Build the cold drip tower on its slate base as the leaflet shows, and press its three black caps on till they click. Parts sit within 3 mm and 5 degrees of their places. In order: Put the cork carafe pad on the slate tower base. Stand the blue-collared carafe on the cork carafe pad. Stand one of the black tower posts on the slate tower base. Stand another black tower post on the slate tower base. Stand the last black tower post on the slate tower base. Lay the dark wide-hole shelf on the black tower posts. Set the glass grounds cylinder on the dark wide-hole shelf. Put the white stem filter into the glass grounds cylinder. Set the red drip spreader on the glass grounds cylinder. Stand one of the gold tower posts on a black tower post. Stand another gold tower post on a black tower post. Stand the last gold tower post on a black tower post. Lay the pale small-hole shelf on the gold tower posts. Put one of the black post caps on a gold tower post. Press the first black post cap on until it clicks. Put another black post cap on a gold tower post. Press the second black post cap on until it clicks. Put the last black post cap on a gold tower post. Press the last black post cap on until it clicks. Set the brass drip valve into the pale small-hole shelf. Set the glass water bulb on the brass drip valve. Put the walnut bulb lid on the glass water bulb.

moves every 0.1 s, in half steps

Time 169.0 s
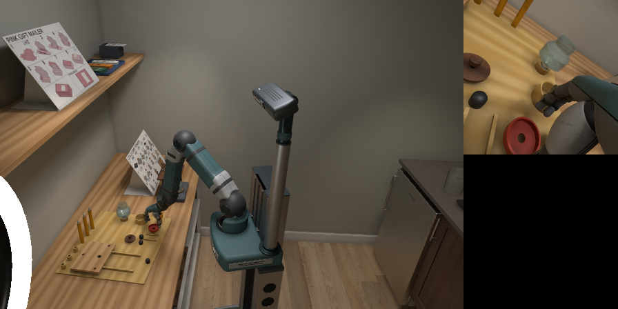C528 R410801611500600500417500556071t515504625i524590626m507590626e458663584

R502542499
R500534500
R500520500
hold
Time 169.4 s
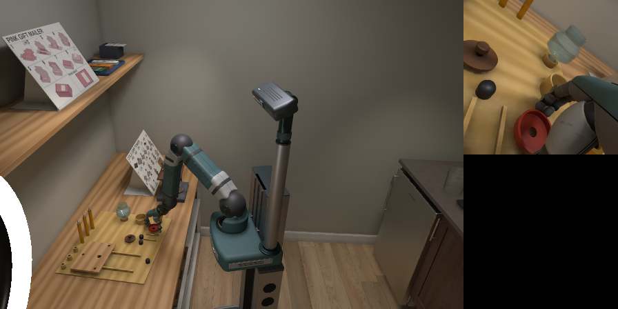C528 R410807611500600500417501556071t515504625i524590626m507590626e455669586

hold
Rt501504500i500496500m500495500
hold
Rt500504500i500496500m500495500
Rt500504500i500496500m500495500
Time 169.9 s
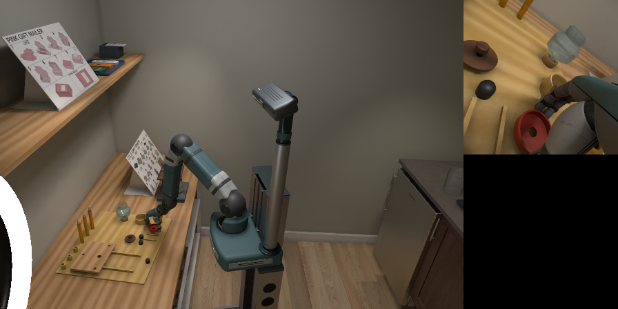C528 R410807611500600500417500556064t515507625i524586626m507586626e455669586

Rt500504500i500496500m500495500
Rt500504500i500496500m500495500
Rt500504500i500495500m500495500
Rt500499500i500495500m500498500
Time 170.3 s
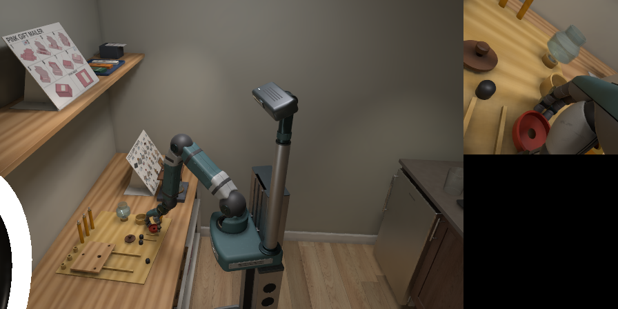C528 R410807611500600500417500556055t515511625i524581626m507580626e455669586

Ri500495500m500500499
Rt500502500i499499500m500498500
Rt500510499i499498499m500495499
Rt501517498i499495499m500493498
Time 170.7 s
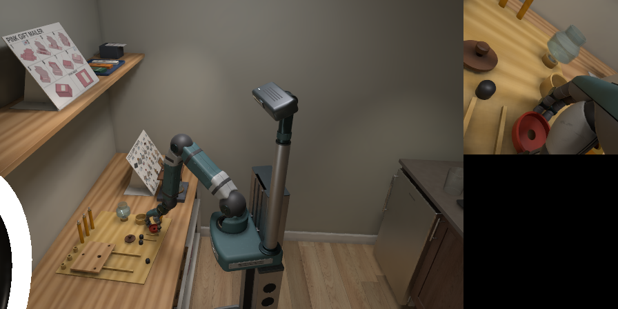C528 R410807611500600500417500556053t515510624i524578626m507579625e455669586

Rt501517498i500493499m500492498
Rt501517498i500491499m499490498
Ri499491499
hold
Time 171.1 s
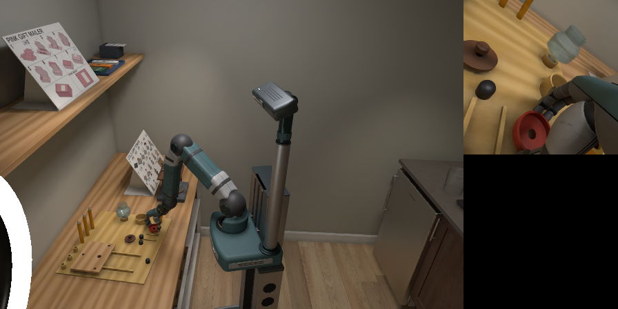C528 R410807611500600500417500556051t515512624i524578625m506578625e455669586

Ri499492499m500491498
hold
hold
R500478500
R500450500
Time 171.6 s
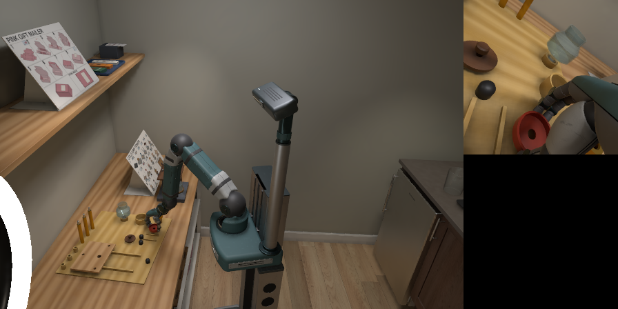C528 R410807611500600500417501556051t515512624i524578625m506578625e455668586

R501420502
R503402510500502500500
R506404535500508500500
R510416560500512500500
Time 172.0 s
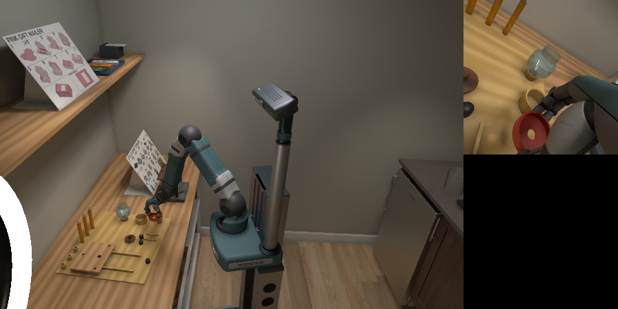C528 R411787614500600500419500558051t515512624i524578625m506578625e466654580

R513430580500516500500
R516438591500518500500
R518440594499518498500
R519440596499518498500
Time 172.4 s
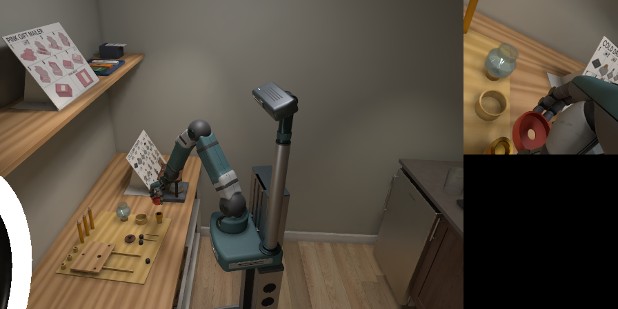C528 R413775630500600500425500567051t515512624i524578625m506578625e475649581

R520440597500516500500
R519442596502516499500
R519442596500516500500
R519442596500514500500
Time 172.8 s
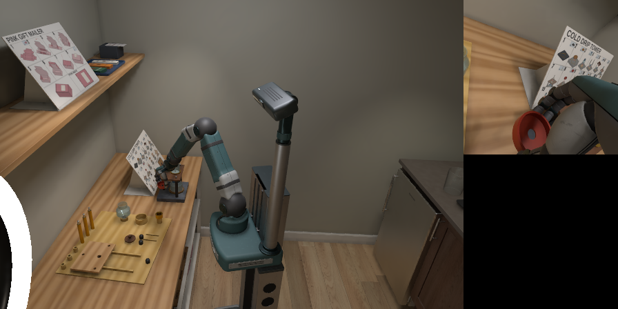C528 R417760652500600499435501576051t515512624i524578625m506578625e481647584

R519442596503514500500
R519446596501514502500
R519454598500514500500t499517498
R521462604500512500500
